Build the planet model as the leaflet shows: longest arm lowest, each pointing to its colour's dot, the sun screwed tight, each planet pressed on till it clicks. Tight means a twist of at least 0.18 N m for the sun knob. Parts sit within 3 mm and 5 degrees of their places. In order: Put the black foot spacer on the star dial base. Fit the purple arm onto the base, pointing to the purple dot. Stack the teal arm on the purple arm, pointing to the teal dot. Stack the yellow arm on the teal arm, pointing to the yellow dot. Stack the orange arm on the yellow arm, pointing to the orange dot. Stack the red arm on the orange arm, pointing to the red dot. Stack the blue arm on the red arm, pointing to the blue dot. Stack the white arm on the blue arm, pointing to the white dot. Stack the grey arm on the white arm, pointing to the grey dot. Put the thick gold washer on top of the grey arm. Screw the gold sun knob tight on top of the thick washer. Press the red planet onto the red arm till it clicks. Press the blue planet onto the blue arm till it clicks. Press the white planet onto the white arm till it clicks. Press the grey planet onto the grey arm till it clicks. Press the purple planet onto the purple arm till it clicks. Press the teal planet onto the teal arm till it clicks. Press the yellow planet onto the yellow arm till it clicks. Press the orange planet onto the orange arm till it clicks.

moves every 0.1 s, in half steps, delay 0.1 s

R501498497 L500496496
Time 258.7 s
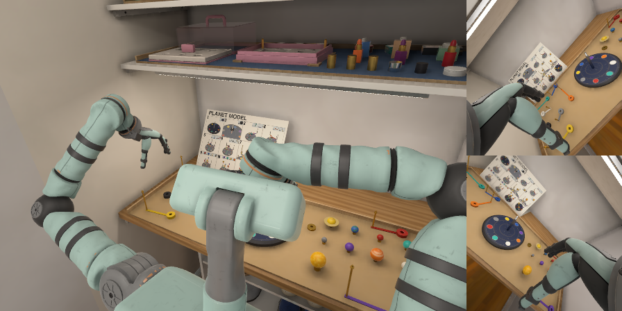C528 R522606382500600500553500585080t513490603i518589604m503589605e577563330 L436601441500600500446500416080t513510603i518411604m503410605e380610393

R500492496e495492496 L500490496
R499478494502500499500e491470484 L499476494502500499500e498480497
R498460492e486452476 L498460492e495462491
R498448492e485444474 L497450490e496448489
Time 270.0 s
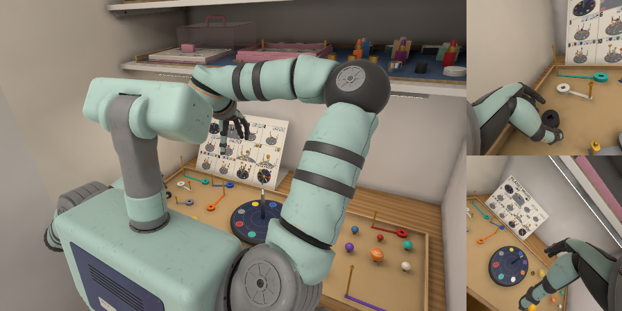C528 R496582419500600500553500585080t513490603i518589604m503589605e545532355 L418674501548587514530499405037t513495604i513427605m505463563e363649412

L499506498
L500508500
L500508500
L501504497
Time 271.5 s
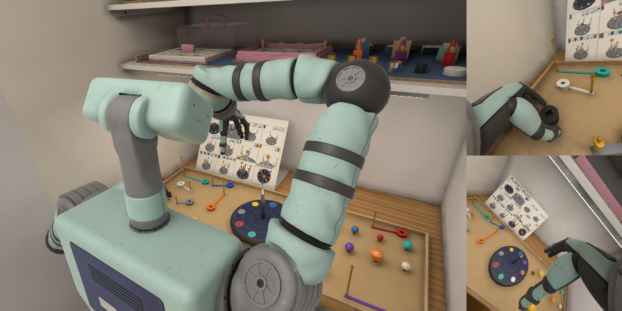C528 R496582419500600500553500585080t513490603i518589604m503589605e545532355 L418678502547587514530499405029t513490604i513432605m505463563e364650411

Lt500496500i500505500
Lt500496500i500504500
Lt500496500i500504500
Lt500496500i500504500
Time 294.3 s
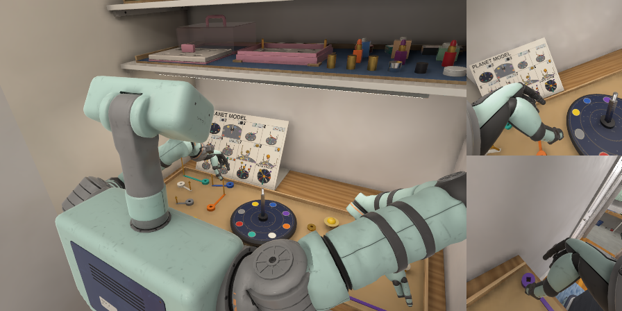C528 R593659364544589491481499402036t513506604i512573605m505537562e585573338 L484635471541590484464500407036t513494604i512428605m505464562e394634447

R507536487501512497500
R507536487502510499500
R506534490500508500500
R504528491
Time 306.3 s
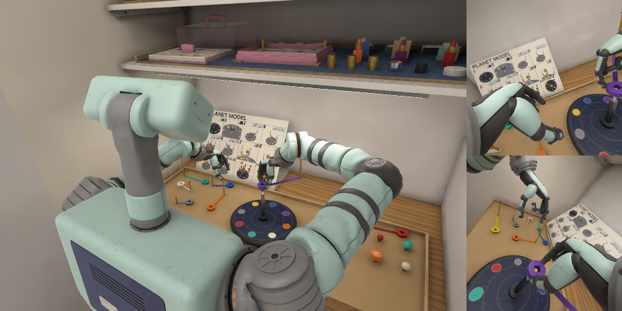C528 R518638455477597489455499589016t514519604i513558605m505538552e569585373 L484635471541590484464500407036t513494604i512428605m505464562e393634447

R500502496498506508500
R500506496498504505500
R500508496
R501508497
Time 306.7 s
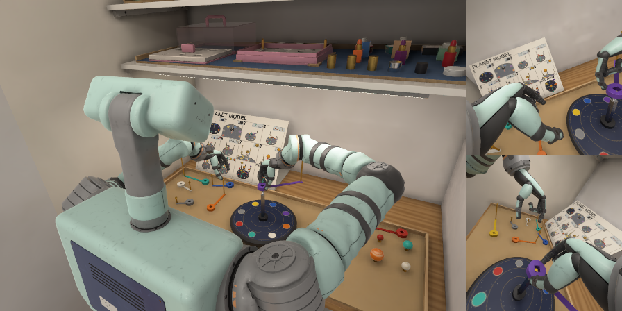C528 R518639455471595488459499591016t514519604i513558605m505538552e570587373 L484635471541590484464500407036t513494604i512428605m505464562e393634447

R501508497
R501508497
R500508496
R500508496
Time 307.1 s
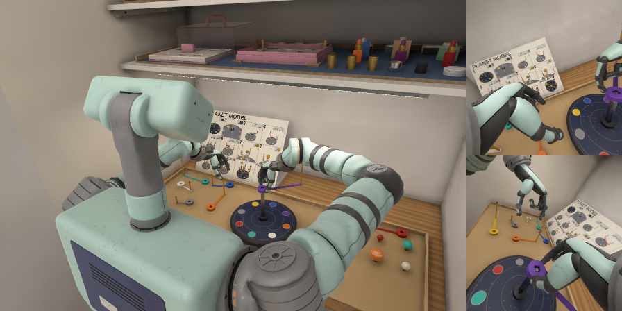C528 R518642455471595488459499591016t514519604i513558605m505538552e570589373 L484635471541590484464500407036t513494604i512428605m505464562e393634447

R499506498
R499506498
R501508497t503535485
R501508497
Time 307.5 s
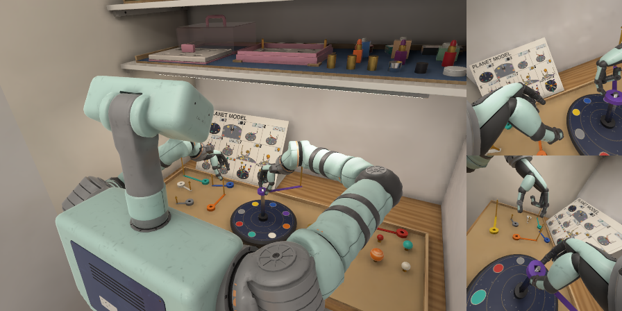C528 R518644455471595488459499591016t514519604i513558605m505538552e570590373 L484635471541590484464500407036t513494604i512428605m505464562e393634447

R500508496
R500508496
R500510496
R499510498
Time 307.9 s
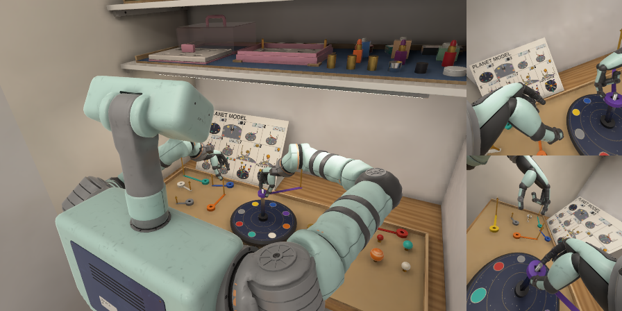C528 R518646455471595488459499591016t513519604i513558605m505538552e570591373 L484635471541590484464500407036t513494604i512428605m505464562e393634447

R499504498
hold
hold
hold
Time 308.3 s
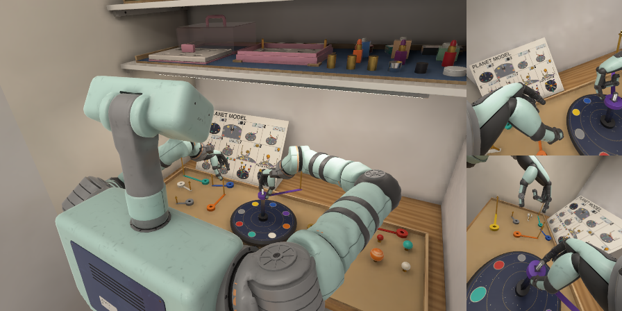C528 R518648455471595488459499591016t513519604i513558605m505538552e569592373 L484635471541590484464500407036t513494604i512428605m505464562e393634447

hold
R498500497
R498504497
R499506498
R499508498
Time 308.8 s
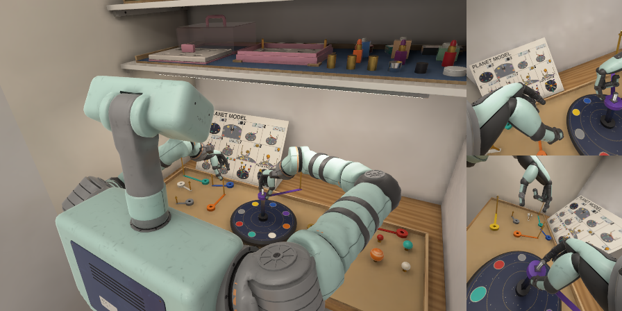C528 R518649455471595488459499591016t513519604i513558605m505538552e569593373 L484635471541590484464500407036t513494604i512428605m505464562e393634447

R498508497
R499510498
R499508498
R498508497
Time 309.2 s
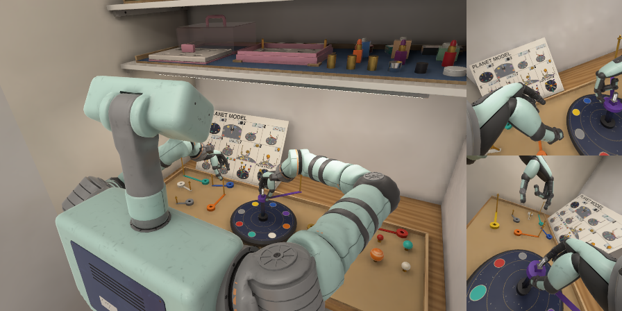C528 R518651455471595488459499591016t513519604i513558605m505538552e569594374 L484635471541590484464500407036t513494604i512428605m505464562e393634447

R498508497
R499508498
R499508498
R499508498
